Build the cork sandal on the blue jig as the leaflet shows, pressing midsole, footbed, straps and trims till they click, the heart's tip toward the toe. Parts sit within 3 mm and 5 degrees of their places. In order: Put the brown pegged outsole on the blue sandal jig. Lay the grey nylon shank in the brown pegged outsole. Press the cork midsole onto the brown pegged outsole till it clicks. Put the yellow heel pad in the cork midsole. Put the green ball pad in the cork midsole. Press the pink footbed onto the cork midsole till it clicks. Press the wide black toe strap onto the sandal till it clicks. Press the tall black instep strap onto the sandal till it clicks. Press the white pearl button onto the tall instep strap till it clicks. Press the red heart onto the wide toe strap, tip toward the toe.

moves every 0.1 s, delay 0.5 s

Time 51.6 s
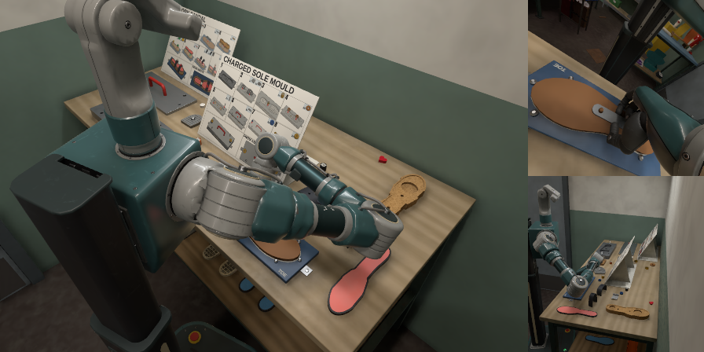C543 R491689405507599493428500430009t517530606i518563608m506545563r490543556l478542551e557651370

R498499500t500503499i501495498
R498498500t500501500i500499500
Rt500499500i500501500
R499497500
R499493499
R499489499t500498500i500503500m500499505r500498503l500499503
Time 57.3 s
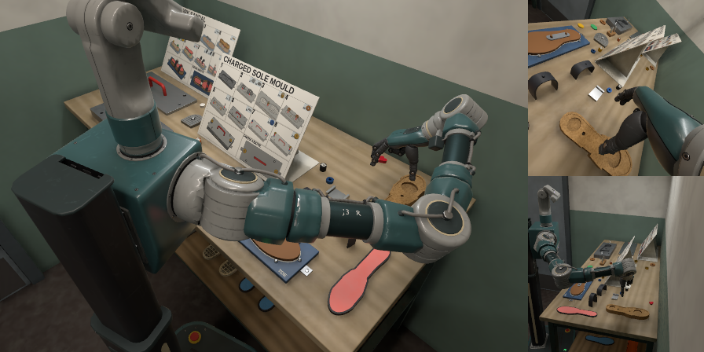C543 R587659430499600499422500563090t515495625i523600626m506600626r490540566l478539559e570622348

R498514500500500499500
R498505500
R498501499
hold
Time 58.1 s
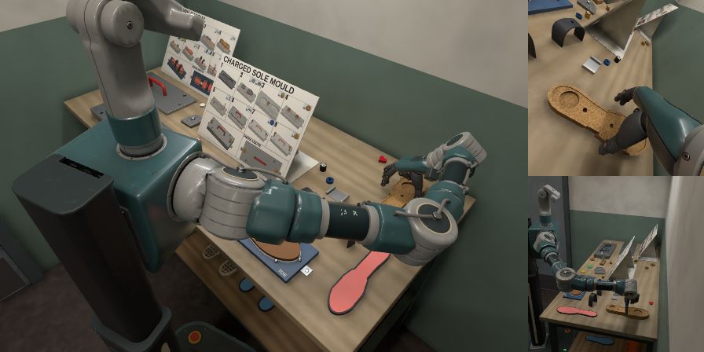C543 R597682433500600500432500574091t515494625i524600626m506599626r490540566l478539559e569629351

R500513500i500499500m500499500r500500499
R500517500t500514502i499494501m500493500r500500498l501500499
R500514500t500503500i500497500m500496500r500500499l500500501
R499508499t500501499i500497500m500496500r500500501l500500501
R499502499i500499499m500499500r500500501l500500501
Rt500505500i500498500m500495499r499500500l500500499
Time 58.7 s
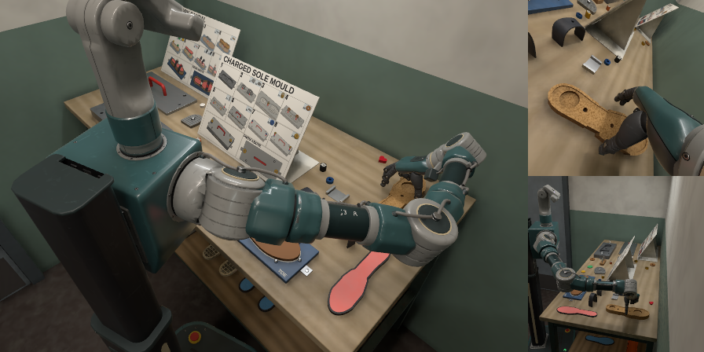C543 R597683433500600500432500574091t515494625i524600626m506599626r490540566l478539559e569629351

Rt500518501i500492501m500489499r500500497l501500497
Rt500503500i500497500m500496500r500500501l501500500
Rt500495499i500498499r500500501
Ri500500499
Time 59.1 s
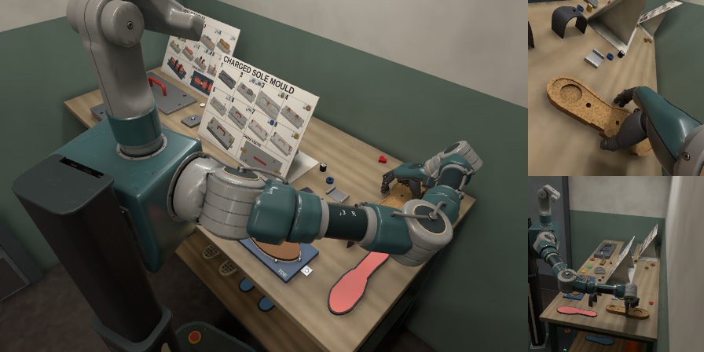C543 R598689433500600500432500574078t515501625i524595626m506594626r490540566l478539560e568631353

Ri500497499
Ri500495500
Ri500494500
Ri500494500
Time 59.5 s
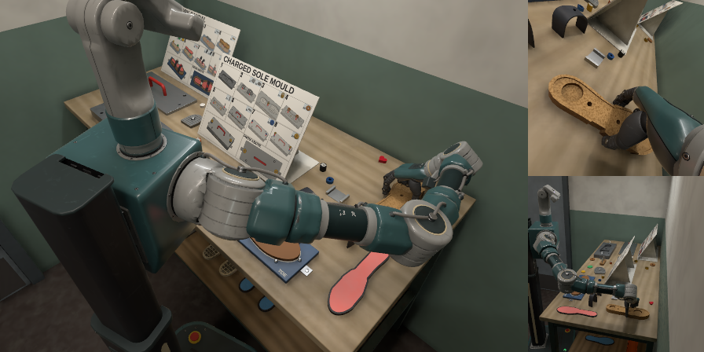C543 R598689433500600500432500574067t515508625i524590626m506588625r490540564l479539558e568631353

Ri500495500
Ri500495500
Ri500495500
Rt500505500i500498500m500498500
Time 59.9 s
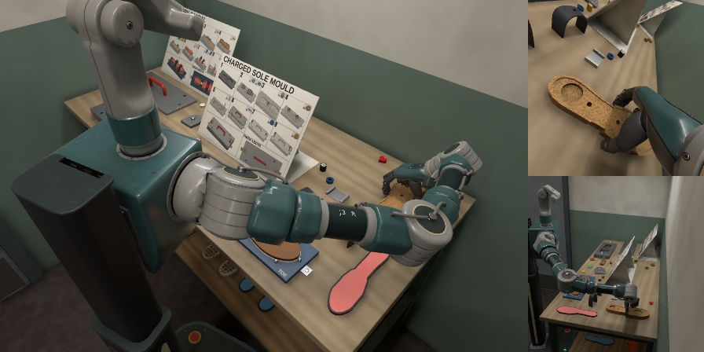C543 R598689433500600500432500574072t515501624i524586625m506589625r490540566l479539559e568631353

Rt501519500i499493499m500491499r500500498l500500498
Rt501532498i499487498m500485498r500500497
Rt502535496i499483497m500485497r500500497l501500497
Rt502536494i498479496m499483496r500500497
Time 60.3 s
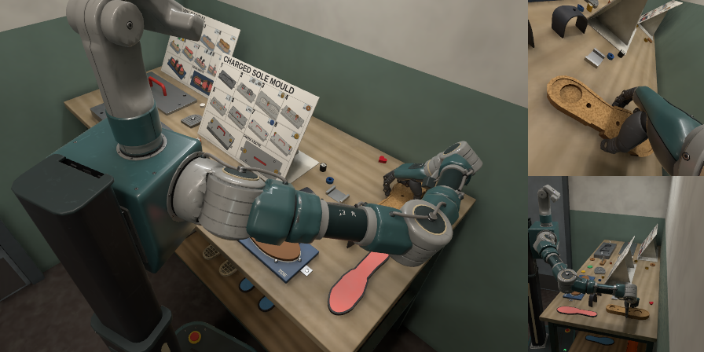C543 R598689433500600500432500574068t515501624i524580625m506588625r490540566l479539559e568631353

Rr500500497l501501497
Rm499483497r500500497
Rr500500497l500500498
R498497500i499480496r500501497l500500498
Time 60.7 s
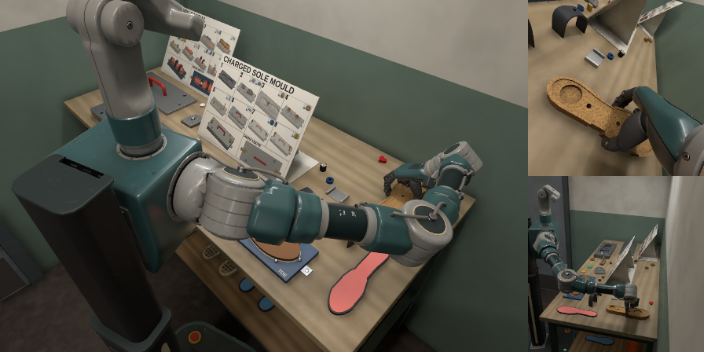C543 R598689433500600500432500574061t515506625i523579625m506585625r490540564l479539558e568631353

R498488500
R498475499
R499459499r500501498l500501498
R498449500
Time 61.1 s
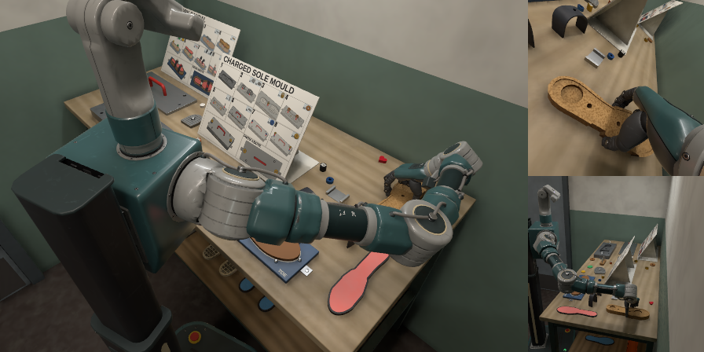C543 R598689433500600500432500574060t515506625i523578625m506584625r490540561l479540555e568631353

R498445500
R498448500r499501499l500501499
R499458500e502485504
R498470500
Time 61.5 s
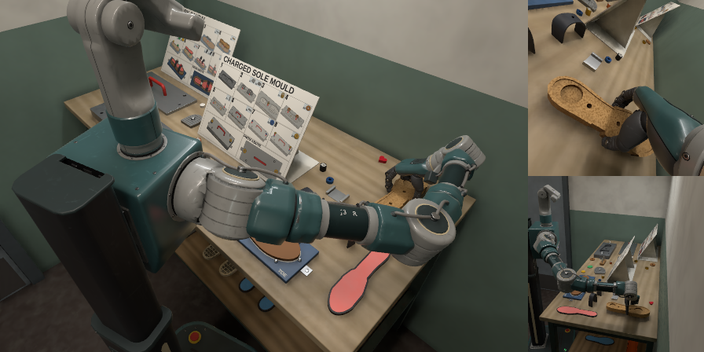C543 R598683433500600500432500574060t515506625i524578625m506584625r490541558l479540553e568630352

R498484499
hold
hold
R499499500
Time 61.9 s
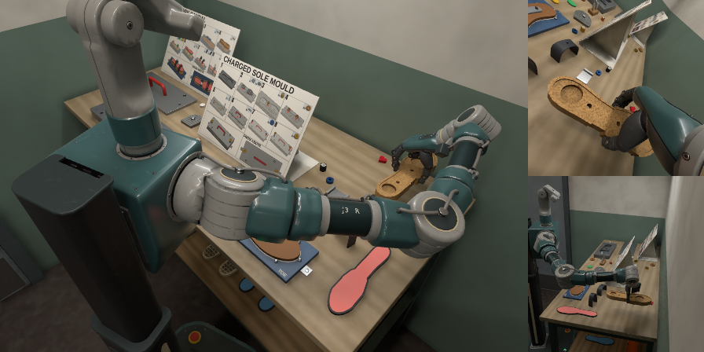C543 R598662433500600500432500574060t515506625i524578625m506584625r490542556l478541551e570624351

hold
hold
B499500499
B493503493
B481510481
